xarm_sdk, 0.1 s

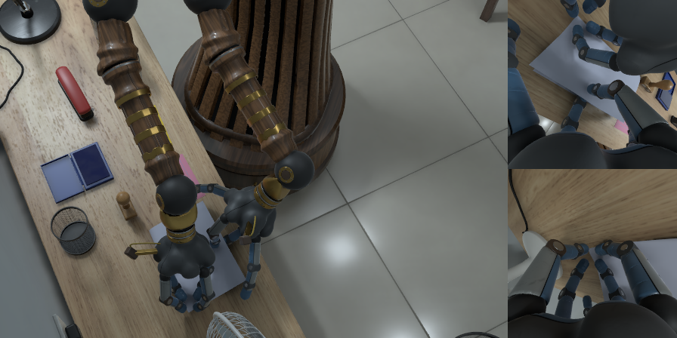R 894 129 24, 47 21 -86, -84 41 -36, 26, tips 0 -23 179, 21 -1 178, -2 22 178, -23 0 179. L 756 139 34, 47 -48 -74, 52 -53 67, 0, tips 0 -1 172, 139 0 161, 0 -17 181, -139 0 161. Camera 1280 398 1606, -42 -13 -90, -31 95 0
right.set_servo_cartesian([893.7, 128.7, 23.6, -157.1, 21.5, -107.4])
right.set_gripper_position(112)
right.move_thumb(0.0, -23.3, 178.7)
right.move_index(21.3, -0.7, 177.9)
right.move_middle(-1.8, 21.9, 178.2)
right.move_ring(-23.4, 0.0, 179.0)
left.set_servo_cartesian([756.2, 139.4, 33.6, 137.7, 0.1, 44.5])
left.set_gripper_position(0)
left.move_thumb(0.0, -0.7, 172.3)
left.move_index(138.5, 0.0, 161.3)
left.move_middle(0.0, -16.7, 180.9)
left.move_ring(-138.5, 0.0, 161.3)

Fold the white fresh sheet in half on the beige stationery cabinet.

right.set_servo_cartesian([887.6, 124.6, 32.3, -157.1, 21.5, -107.4])
right.set_gripper_position(120)
right.move_thumb(0.0, -23.6, 178.5)
right.move_index(24.0, 0.1, 179.5)
right.move_middle(0.7, 23.6, 178.9)
right.move_ring(-23.1, 0.0, 178.4)
left.set_servo_cartesian([756.6, 140.9, 32.9, 137.7, 0.1, 44.5])
left.move_thumb(0.0, -2.9, 170.8)
left.move_index(139.9, 0.0, 160.1)
left.move_middle(0.0, -12.4, 179.0)
left.move_ring(-139.9, 0.0, 160.1)
